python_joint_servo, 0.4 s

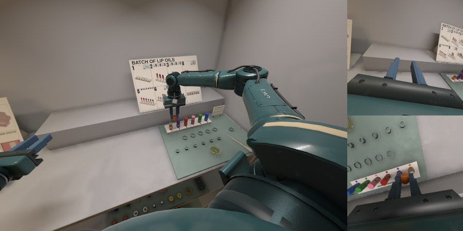R joints 98 56 -108 80 99 -82 -134, 505 -371 130, -6 2 -100, 39 92 0, 21. L joints -61 136 33 118 -36 -43 -36, 562 141 244, 86 -50 -14, -50 -86 0, 32. Torso joints 415. Base. Head -37 38. Camera 98 -52 536, 63 -48 -61, -61 -79 0
right.servo_j([1.706, 0.975, -1.881, 1.405, 1.728, -1.435, -2.344])
right.gripper.move(0.021)
left.servo_j([-1.062, 2.371, 0.573, 2.063, -0.635, -0.755, -0.625])
left.gripper.move(0.032)
torso.move(0.415)
base.move(0.000, 0.000, 0.000)
head.move(-0.654, 0.659)

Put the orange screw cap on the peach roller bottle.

right.servo_j([1.664, 0.879, -1.898, 1.332, 1.713, -1.398, -2.778])
right.gripper.move(0.011)
left.servo_j([-1.063, 2.369, 0.573, 2.062, -0.639, -0.754, -0.623])
head.move(-0.652, 0.659)
